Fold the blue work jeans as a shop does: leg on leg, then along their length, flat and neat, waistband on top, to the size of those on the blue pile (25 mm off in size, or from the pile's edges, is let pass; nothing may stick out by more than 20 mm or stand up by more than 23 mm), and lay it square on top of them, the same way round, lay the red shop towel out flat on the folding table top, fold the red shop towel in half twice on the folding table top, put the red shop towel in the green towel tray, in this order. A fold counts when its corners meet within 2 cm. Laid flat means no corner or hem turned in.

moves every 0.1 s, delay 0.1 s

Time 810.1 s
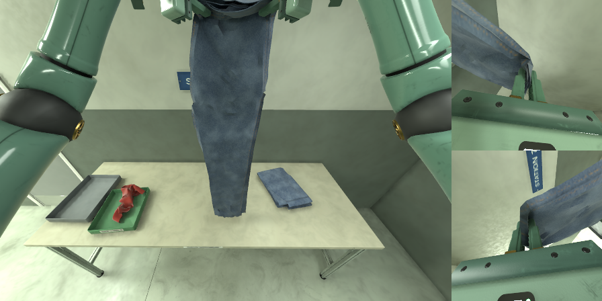C536 R524485384453528583501595468009e585525306 L490483385554526580501405530009e428526306 E500537

R499494496504500500500 L498494496504500499500
R497489494508500500500 L496489494508500499500
R496487493510500500500 L496487492510500500500
R496486492511500500500 L496486491511500500500
R496487493511500500500 L496486492511500500500
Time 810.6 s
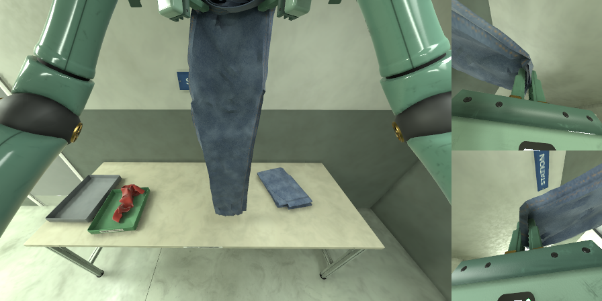C536 R523481382452519586501598479009e586526306 L489479383554518583501402520009e425528306 E500537

R496488494511500500500 L495486494511499500500
R496488494510500500500 L495486495511500500500
R496488493510499500500 L495486494511500499500
R495487493510499500500 L495487492510500499500
R494487493511500500500 L496487491510500500500
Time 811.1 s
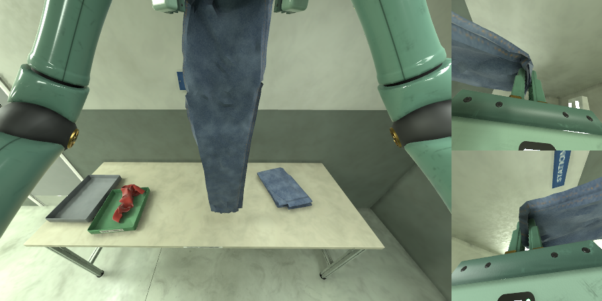C536 R521476379452503588501600497009e586529306 L486473380553502585500400502009e422531306 E500537

R495486493511500501500 L496487491511500500500
R496488493510500501500 L496488492510500500500
R498492495506500500500 L497492495507500499500
R499496497503500500500
hold
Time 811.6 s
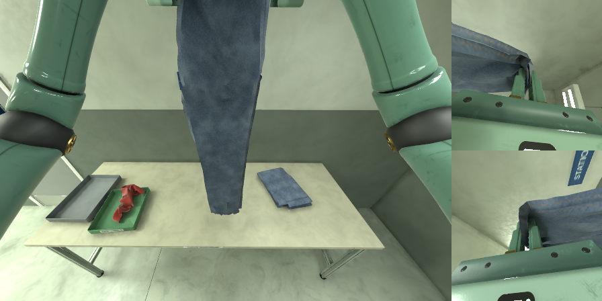C536 R519471377452490587500599511009e586531306 L485468377553489584500401487009e420534306 E500537

hold
hold
hold
hold
R500498497
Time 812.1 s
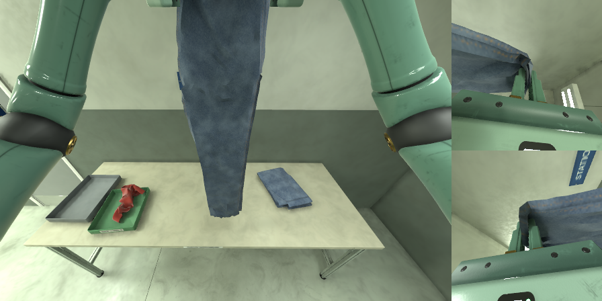C536 R519471377452490587500599512009e586531306 L485468377553489584500401487009e420534306 E500537

hold
hold
hold
hold
R500499498
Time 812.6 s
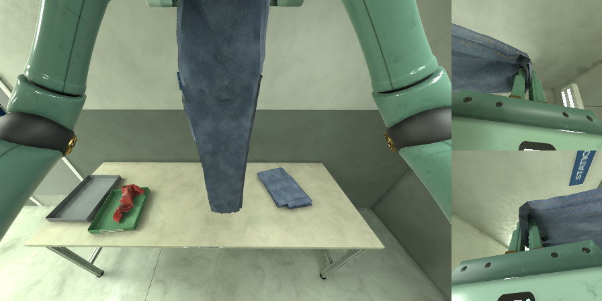C536 R519471377452490587500599512009e586531306 L485468377553489584500401487009e420534306 E500537

hold
hold
hold
hold
hold
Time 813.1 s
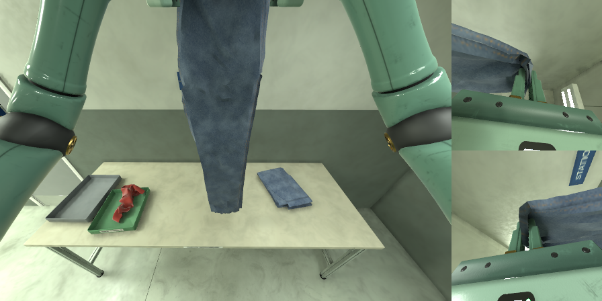C536 R519471377452490587500599512009e586531306 L485468377553489584500401487009e420534306 E500537

hold
hold
hold
hold
hold
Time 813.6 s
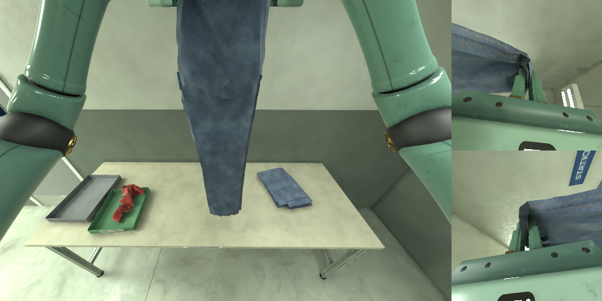C536 R519471377452490587500599512009e586531306 L485468377553489584500401487009e420534306 E500537

hold
hold
hold
hold
hold
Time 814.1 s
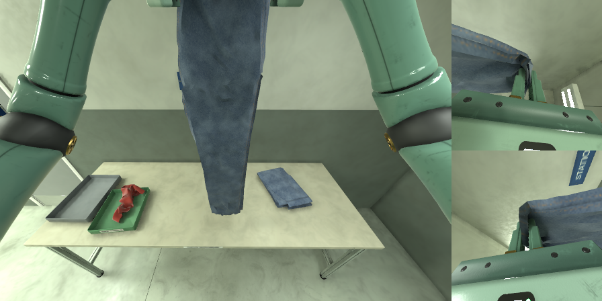C536 R519471377452490587500599512009e586531306 L485468377553489584500401487009e420534306 E500537

B500498500
B502495501
L501498498 B505490502
B507484503
B508479504
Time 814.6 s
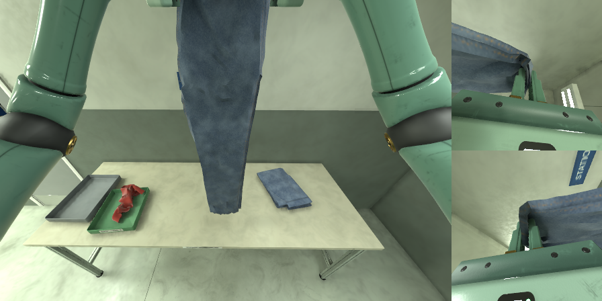C536 R519470377452490587500599512009e588531308 L485468377553489584500401487009e422534306 E500537

B511475505
B513470506
B515466507
B516461507
B518457508
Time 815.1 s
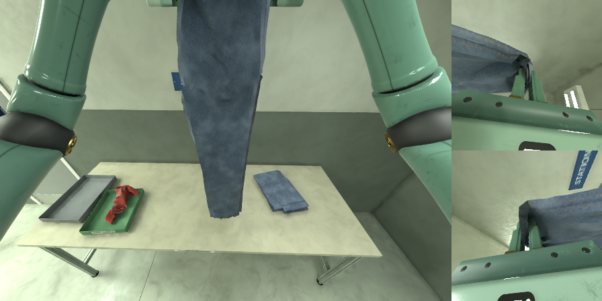C536 R519471377452490587500599512009e589531308 L485468377553489584500401487009e423534307 E500537

B520454509
B522451509
B523448510
B524445511
B524443511
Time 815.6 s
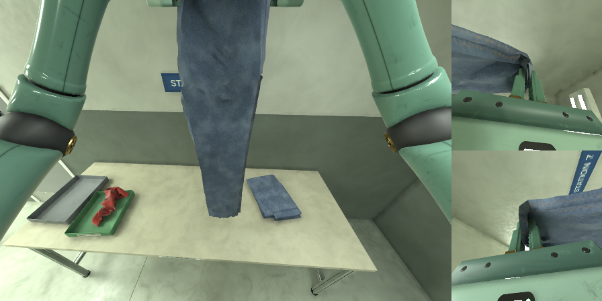C536 R519471377452490587500599512009e589531308 L485468377553489584500401487009e423534307 E500537

B525441511
B526441511
B526439512
B527438512
B527439512
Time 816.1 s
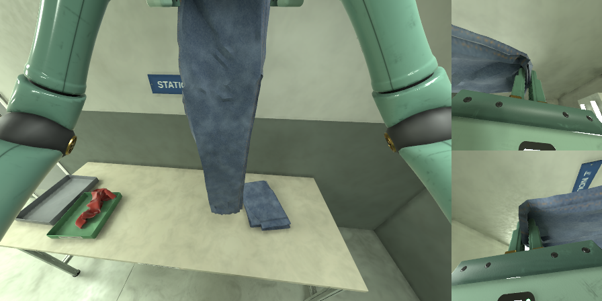C536 R519471377452490587500599512009e589531308 L485468377553489584500401487009e423534307 E500537

B527439512
B526441511
B525441511
B524443511
B523446510
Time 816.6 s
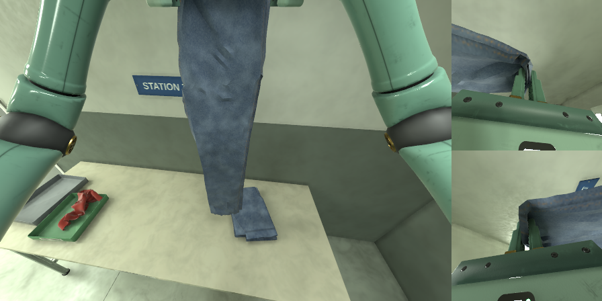C536 R519471377452490587500599512009e588531308 L485468377553489584500401487009e423534306 E500537

B523448510
B522450510
B520454509
B518458508
B516461507
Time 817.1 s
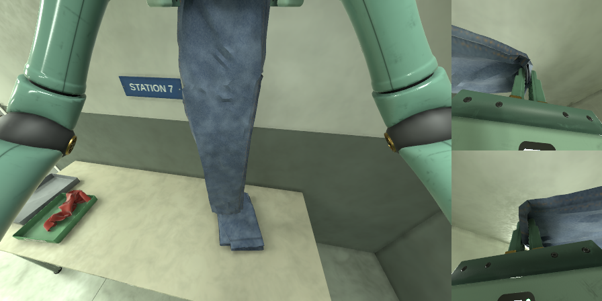C536 R519471377452490587500599512009e587531307 L485468377553489584500401487009e422534306 E500537

B514466506
B513471506
B511475505
B509480504
B507485503
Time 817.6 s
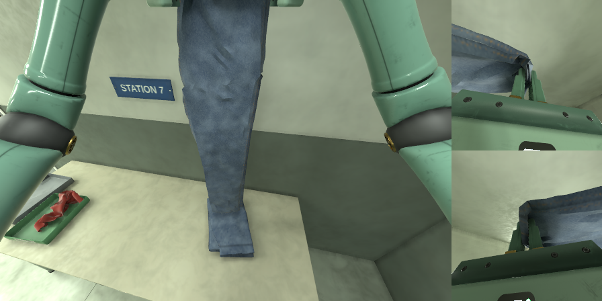C536 R519471377452490587500599512009e586531307 L485468377553489584500401487009e420534306 E500537

B504490502
B502495501
hold
hold
hold
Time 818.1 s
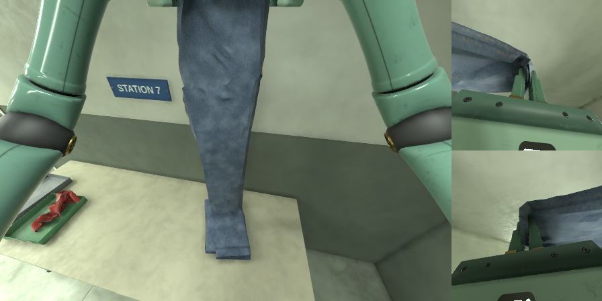C536 R519471377452490587500599512009e586531306 L485468377553489584500401487009e420534306 E500537

hold
hold
hold
hold
hold
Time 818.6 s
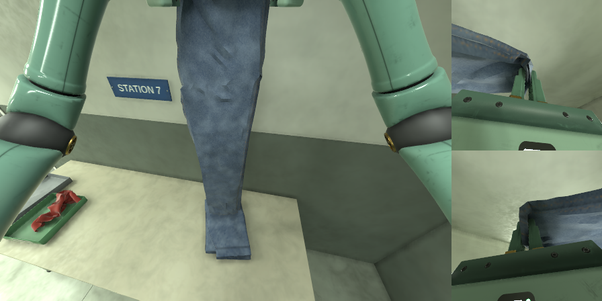C536 R519471377452490587500599512009e586531306 L485468377553489584500401487009e420534305 E500537

hold
hold
L501499498500500500500
L501499498
hold
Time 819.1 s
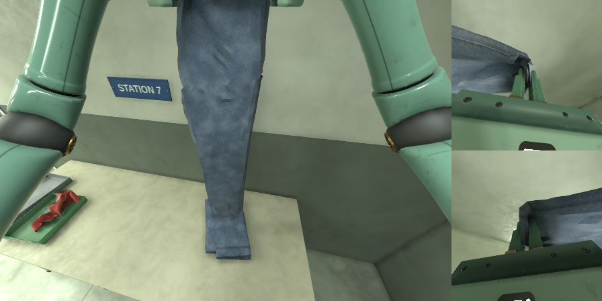C536 R519471377452490587500599512009e586531306 L485469377553490584500401488009e420534305 E500537

hold
hold
hold
hold
hold
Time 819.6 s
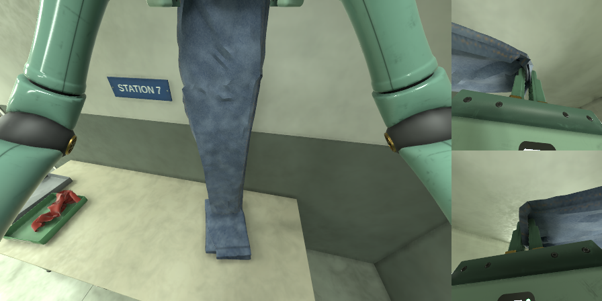C536 R519471377452490587500599512009e586531306 L485469377553490584500401488009e420534306 E500537

hold
hold
hold
hold
hold
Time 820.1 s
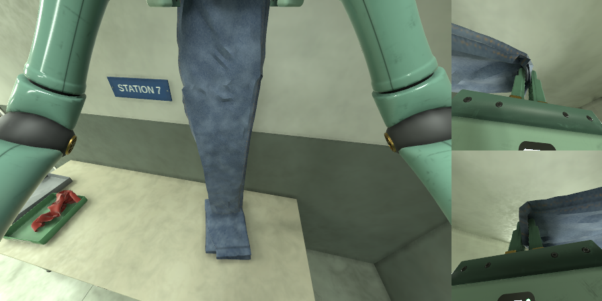C536 R519471377452490587500599512009e586531306 L485469377553490584500401488009e420534306 E500537

hold
hold
hold
hold
hold
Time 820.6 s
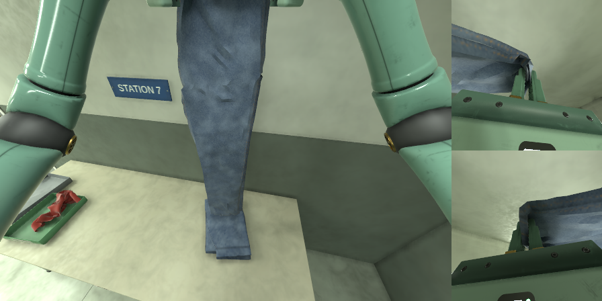C536 R519471377452490587500599512009e586531306 L485469377553490584500401488009e420534306 E500537

hold
hold
hold
hold
hold
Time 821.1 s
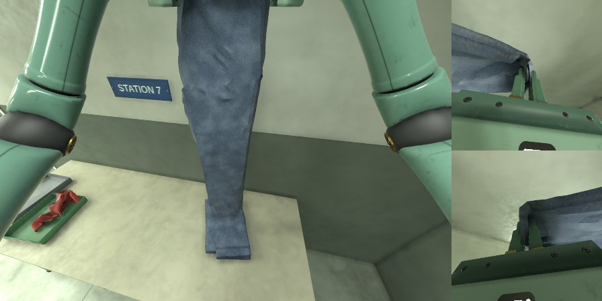C536 R519471377452490587500599512009e586531306 L485469377553490584500401488009e420534306 E500537

hold
hold
hold
hold
hold
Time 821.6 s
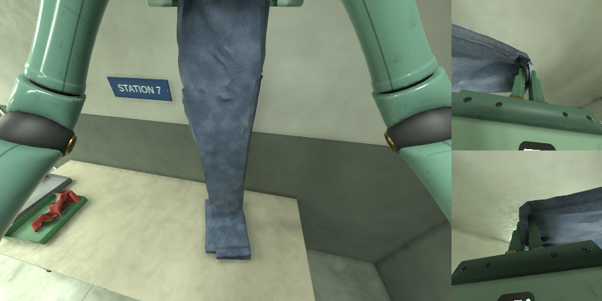C536 R519471377452490587500599512009e586531306 L485469377553490584500401488009e420534306 E500537

hold
hold
hold
hold
hold
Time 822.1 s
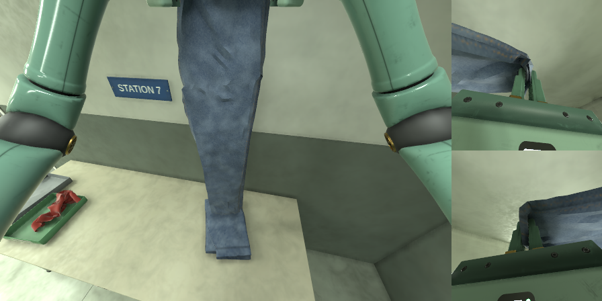C536 R519471377452490587500599512009e586531306 L485469377553490584500401488009e420534306 E500537

hold
hold
hold
hold
hold
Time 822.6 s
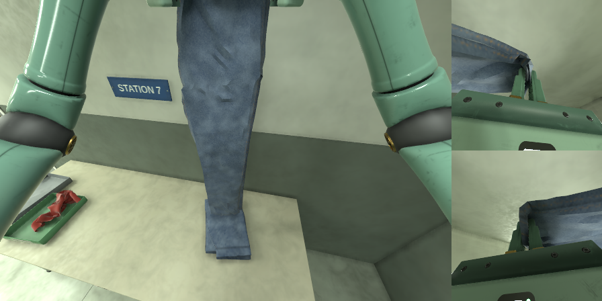C536 R519471377452490587500599512009e586531306 L485469377553490584500401488009e420534306 E500537

hold
hold
hold
hold
hold
hold
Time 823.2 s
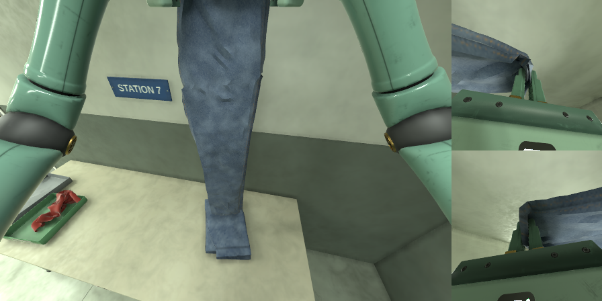C536 R519471377452490587500599512009e586531306 L485469377553490584500401488009e420534306 E500537

hold
hold
hold
R500499498
R501500498500499500500 L502499497501499501500
R501500499
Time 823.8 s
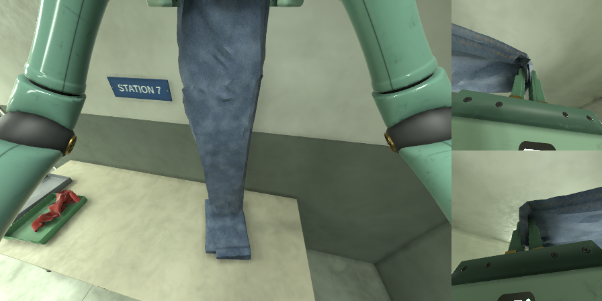C536 R519471377451490587500599511009e586531306 L485469376553490584501401488009e420534306 E500537

R502499499501499500500 L503498497501499500500
R502498499501499500500 L503498497
R503498499501499500500 L502498497501499500500
R502498498501499500500 L502498497501498500500
R502499498500498500500 L502499497
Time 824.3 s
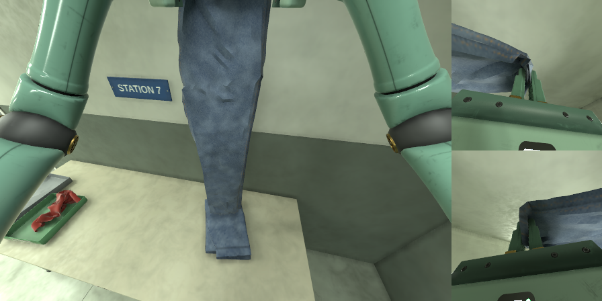C536 R520471377450490586500599512009e587532306 L486469376551490585501401487009e421534306 E500537

R502498499 L503499497500499500500
L503499498500499500500
R502498499501499500500
L501499498501499500500
R502499499501499500500 L501499497
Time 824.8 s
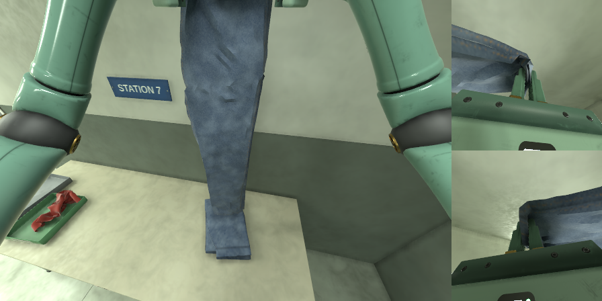C536 R521471378448490585500599512009e588532306 L487469376550490586502401488009e422533306 E500537

R502499499500499501500 L502499497501499500500
R503498499500499501500 L502498498501498500500
R502498501 L502498499
R501498507501499500500 L500498507
R500498515 L498498516
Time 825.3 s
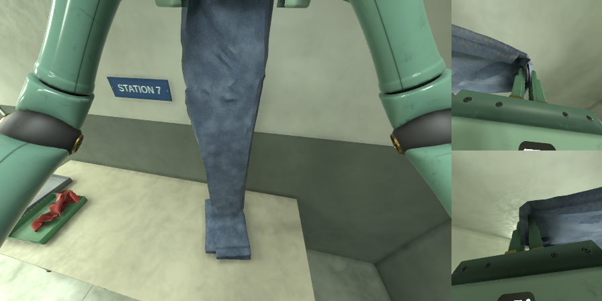C536 R521471380446490584499599512009e588532306 L488469377548490587502401487009e423533307 E500537

R499498524 L497499524
R498499529 L497499529
R498500530 L497498530
R499500529 L498497529
R500500526 L498499526
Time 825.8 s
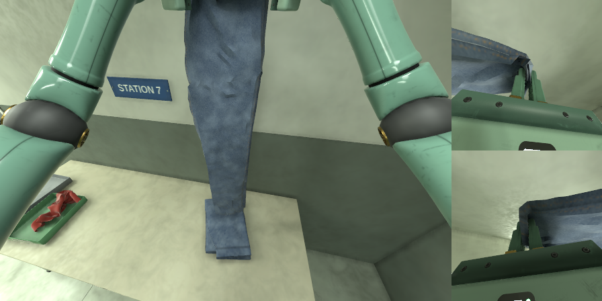C536 R521471395446490583499599512009e580527307 L487469392548490587502401488009e429529307 E500537

R501501523 L497500522
R500502518 L497502517
R499504512 L498504512
R499506505 L498506506
R500509498 L499510499
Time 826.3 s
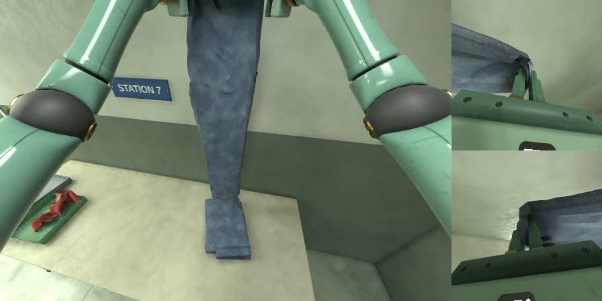C536 R520474404446490583499599512009e573525308 L486471402548490587502401487009e433527307 E500537

R500512490 L501512489
R500516483 L502515482
R499520476 L503519474
R499526472 L503525469
R500530468 L503530466
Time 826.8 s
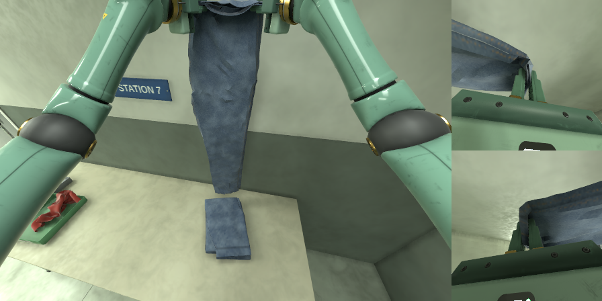C536 R520484396447489584499599512009e583538308 L487482393548490587502401487009e425540307 E500537

R501533466 L504533465
R503535463 L504534464
R505534462 L503534464
R505533461 L502535464
R504533462 L503535464e492537488
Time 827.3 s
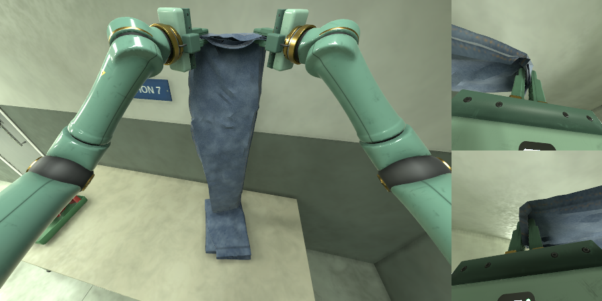C536 R522503378446489584499599512009e596557302 L488501375548489587502401487009e417559303 E500537

R503533463 L503534465
R502533465 L503533467
R501532468 L502532470500500500500
R500530471 L502531473
R500527477e505525483 L502529477
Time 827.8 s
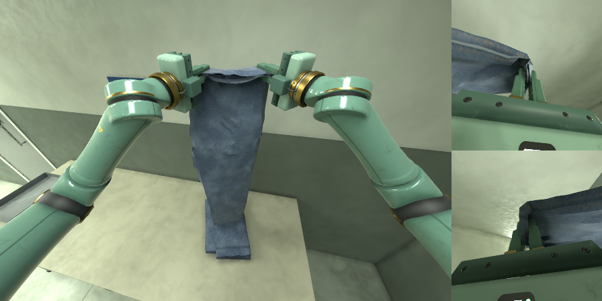C536 R524520360446489584499599512009e603572292 L490518358548489587502401487009e414576295 E500537

R501525483 L501527480
R502521488 L501521486
R501517491 L501516491
R501509495 L501508495
hold
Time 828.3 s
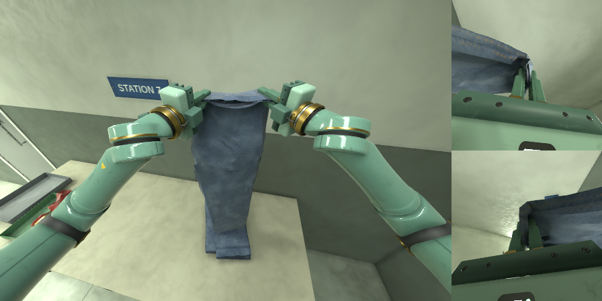C536 R524530355446489584499599512009e605581285 L490529352548490587502401487009e412585289 E500537

hold
hold
hold
R500499499
R500499500
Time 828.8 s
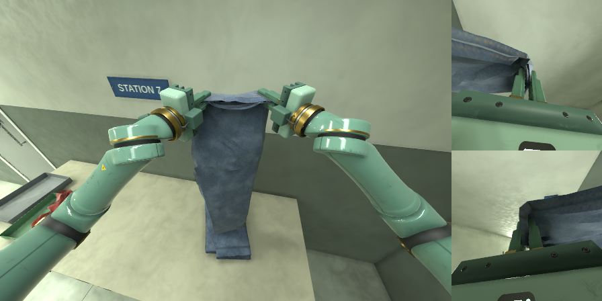C536 R524530355446489584499599512009e606581285 L490529352548490587502401487009e412584289 E500537

hold
hold
R500499499
hold
hold
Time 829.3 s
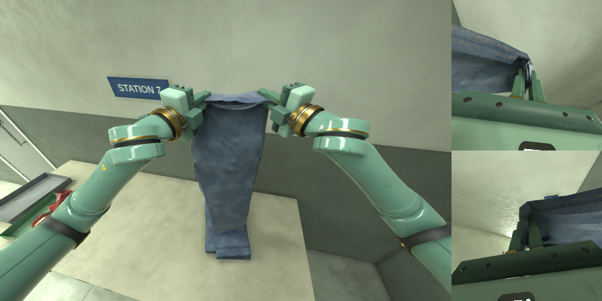C536 R524531355446489584499599512009e605581285 L490529352548490587502401487009e412584289 E500537

hold
hold
hold
hold
hold
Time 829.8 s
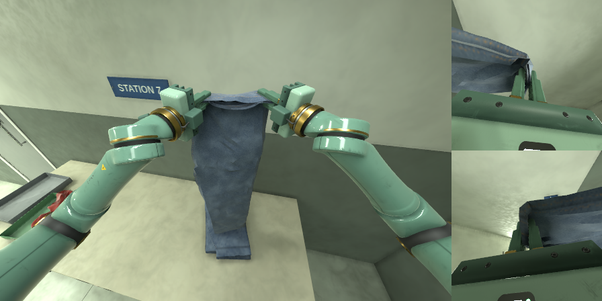C536 R524531355446489584499599512009e605581285 L490529352548490587502401487009e412584289 E500537

hold
hold
hold
hold
hold
